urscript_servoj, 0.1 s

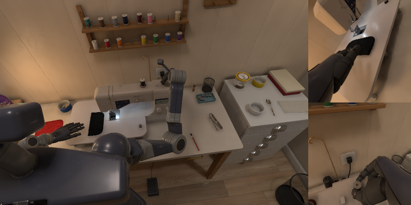R joints 64 64 -33 83 54 -87 39, 555 -462 1070, 35 46 -82, 78 -62 -2, 8, tips 15 31 124, 15 62 125, 7 45 64, -10 42 58, -22 41 52. L joints 34 -11 -25 128 30 -87 -49, 363 123 842, 15 -7 -99, -70 70 -15, 29, tips 56 -104 74, 27 -144 97, 4 -153 101, -18 -145 98, -40 -123 85. Torso joints 543. Base. Camera -173 -343 1749, 64 -5 -77, -12 -99 -4
servoj([1.1216, 1.1110, -0.5687, 1.4480, 0.9413, -1.5135, 0.6818]) # right
rq_move(235) # right
set_thumb([0.015, 0.031, 0.124]) # right
set_index([0.015, 0.062, 0.125]) # right
set_middle([0.007, 0.045, 0.064]) # right
set_ring([-0.010, 0.042, 0.058]) # right
set_little([-0.022, 0.041, 0.052]) # right
servoj([0.5959, -0.1965, -0.4429, 2.2360, 0.5200, -1.5127, -0.8611]) # left
rq_move(177) # left
set_thumb([0.056, -0.104, 0.074]) # left
set_index([0.027, -0.144, 0.097]) # left
set_middle([0.004, -0.153, 0.101]) # left
set_ring([-0.018, -0.145, 0.098]) # left
set_little([-0.040, -0.123, 0.085]) # left
set_torso([0.543])
set_base([0.000, 0.000, 0.0000])

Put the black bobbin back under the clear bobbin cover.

servoj([1.1177, 1.1276, -0.5624, 1.4422, 0.9465, -1.5232, 0.6868]) # right
rq_move(255) # right
set_thumb([0.016, 0.037, 0.123]) # right
set_index([0.017, 0.056, 0.123]) # right
set_middle([0.006, 0.045, 0.064]) # right
set_little([-0.021, 0.041, 0.052]) # right
set_index([0.027, -0.143, 0.098]) # left
set_little([-0.040, -0.122, 0.085]) # left
set_base([0.000, 0.000, 0.0002])
